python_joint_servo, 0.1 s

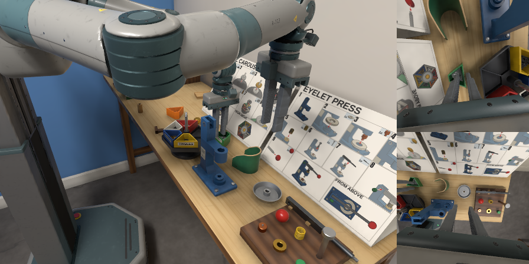R joints 82 54 -76 87 85 -97 22, 650 -421 258, 0 0 -100, 17 -99 0, 35. L joints 76 -3 -101 66 81 -75 -4, 621 -116 55, 0 0 -100, -97 -24 0, 21. Torso joints 851. Base. Camera 331 -933 574, 21 83 -52, 97 -24 1
right.servo_j([1.428, 0.949, -1.335, 1.524, 1.482, -1.685, 0.391])
right.gripper.move(0.035)
left.servo_j([1.326, -0.054, -1.760, 1.151, 1.409, -1.310, -0.077])
left.gripper.move(0.021)
torso.move(0.851)
base.move(0.000, 0.000, 0.000)

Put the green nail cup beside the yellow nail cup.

left.servo_j([1.301, -0.063, -1.767, 1.120, 1.394, -1.294, -0.084])
